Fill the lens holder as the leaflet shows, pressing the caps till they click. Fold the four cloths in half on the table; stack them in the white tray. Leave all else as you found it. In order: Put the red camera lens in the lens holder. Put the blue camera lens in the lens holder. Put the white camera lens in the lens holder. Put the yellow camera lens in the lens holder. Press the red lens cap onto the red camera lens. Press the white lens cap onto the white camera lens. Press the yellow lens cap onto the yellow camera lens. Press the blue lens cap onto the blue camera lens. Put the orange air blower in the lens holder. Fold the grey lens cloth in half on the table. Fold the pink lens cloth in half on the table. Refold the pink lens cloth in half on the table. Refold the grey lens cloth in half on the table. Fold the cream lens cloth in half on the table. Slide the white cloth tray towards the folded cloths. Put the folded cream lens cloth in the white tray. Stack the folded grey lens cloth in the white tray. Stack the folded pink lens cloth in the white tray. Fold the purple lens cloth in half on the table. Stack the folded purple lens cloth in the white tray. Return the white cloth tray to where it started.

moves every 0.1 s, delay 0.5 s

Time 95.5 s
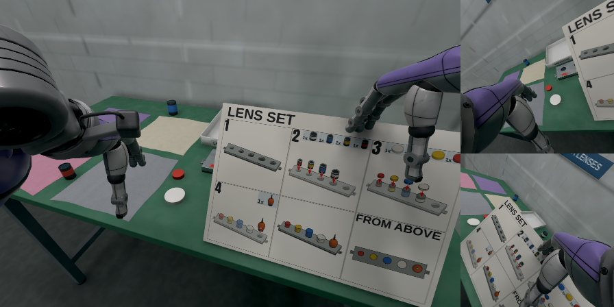C536 R552541311500600500487500599096t515488623i521606624m504606625r487607622e617501242 L456561313500600500513500401096t515512623i521394624m504394625r487393622e400554268 E492536

hold
R500498500 L500498500
R500493500e499491497 L500493500e500494500
R500487499e498482495 L500487500e501488499
R500482499501500500500e498476495 L500481500501500500500e501483498
R500476500e498473494 L500476500e502479498
R500473500e497471494 L500473500e503478500
R500476500e497473495 L500475500e504480499
R500479499e498474496 L500479500e503481498
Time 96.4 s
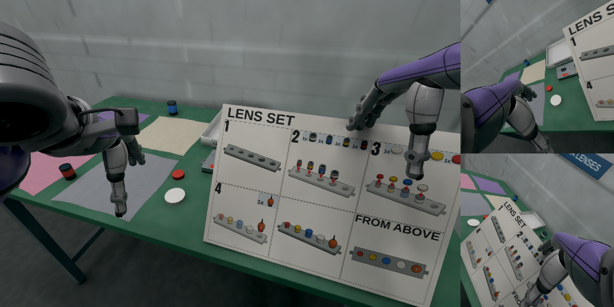C536 R552540311500600500487500599096t515488623i521606624m504606625r487607622e616499242 L456560313500600500513500401096t515512623i521394624m504394625r487393622e400553269 E492536

R500479500e498474495 L500479500e502480496
R500478500501500500500e498474495 L500478499501500500500e503481496
R500479500e498474495 L500479499e503481495
R500478499e498473495 L500479500e503480495
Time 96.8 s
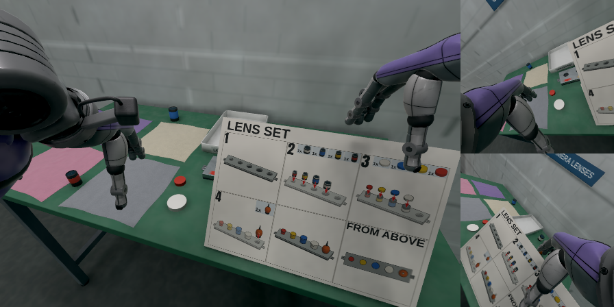C536 R551538313500600501487499599096t515488623i521606624m504606625r487607622e614496242 L456558316500600501513501401096t515512623i521394624m504394625r487393622e401553271 E492536

R500478499e497471494 L500477500e503478495
R500480500e497472495 L500479500e502479494
R500480500e497473495 L500480499e502479493
R500480499e498473494 L500481500e502480492
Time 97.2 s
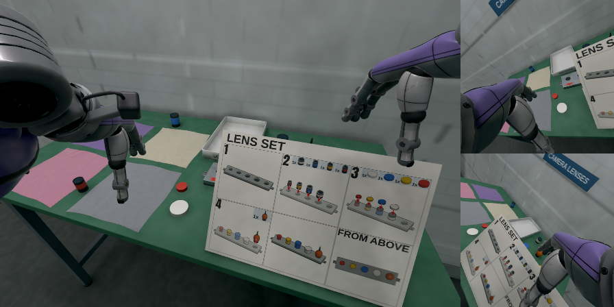C536 R551538316500600502487498599096t515488623i521606624m504606625r487607622e613494242 L455558318500600502513502401096t515512623i521394624m504394625r487393622e401554272 E492536

R501481499501500500500e497472494 L500481500e503480491
R500480500e496470494 L500480499e503479489
R500479500e495468494 L500479499e504479489
R500481500e494469495 L500482500e505480488
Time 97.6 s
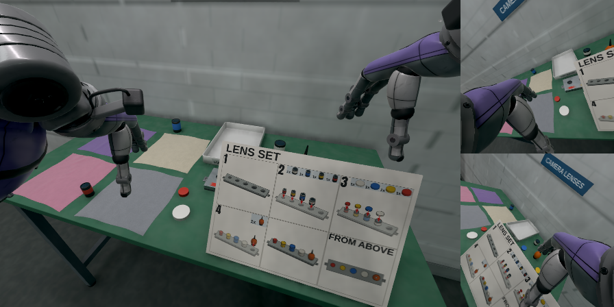C536 R551539320500600502487498599096t515488623i521606624m504606625r487607622e611492244 L455558322500600502513502401096t515512623i521394624m504394625r487393622e402555274 E492536

R500485501499500500500e493470496 L500485501e506482486
R500491502e491471498 L500491501e506485484
R500498502499500500500e493482500 L500499501499500500500e506494489
R500502502499500500500 L500504501498500500500e504501496
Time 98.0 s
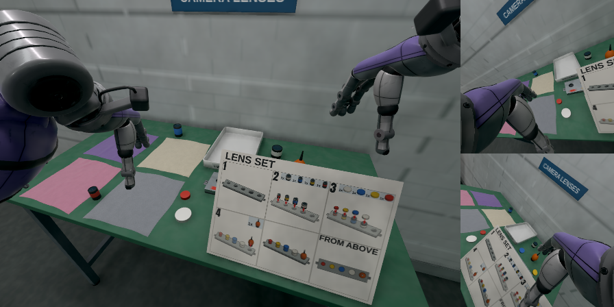C536 R550540327500600502487498599096t515488623i521606624m504606625r487607622e608491249 L454560329500600502513501401096t515512623i521394624m504394625r487393622e402557277 E492536

Le502504501
hold
hold
hold
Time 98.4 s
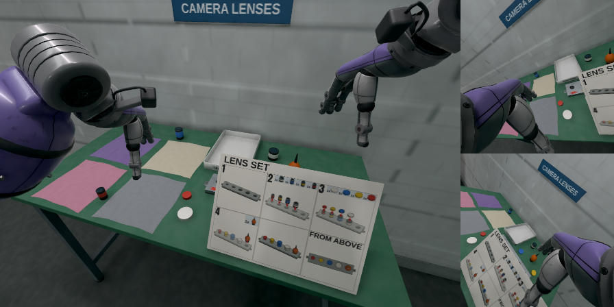C536 R549544335500600501487499599096t515488623i521606624m504606625r487607622e604486256 L453564338500600501513501401096t515512623i521394624m504394625r487393622e404558279 E492536

hold
hold
hold
L500499500
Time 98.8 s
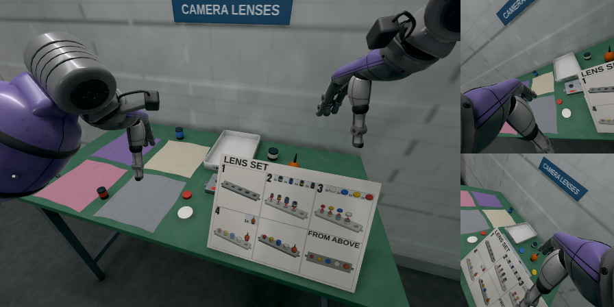C536 R549545335500600500487500599096t515488623i521606624m504606625r487607622e604486256 L453565337500600499513499401096t515512623i521394624m504394625r487393622e404559279 E492536

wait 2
B501503498
B503506495
B505511492
R498500501 B507515489
B509519486
B511522483
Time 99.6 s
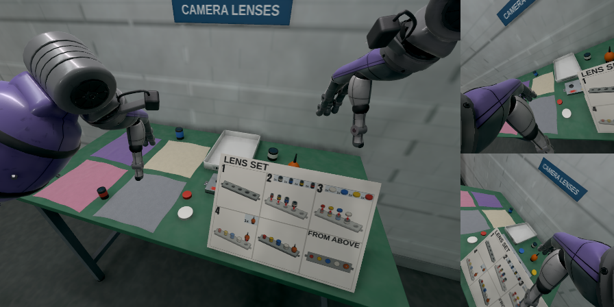C536 R549545335500600500487500599096t515488623i521606624m504606625r487607622e603487256 L453565337500600500513500401096t515512623i521394624m504394625r487393622e404559279 E492536

B512525481
B513528478
B514530476
B516533474
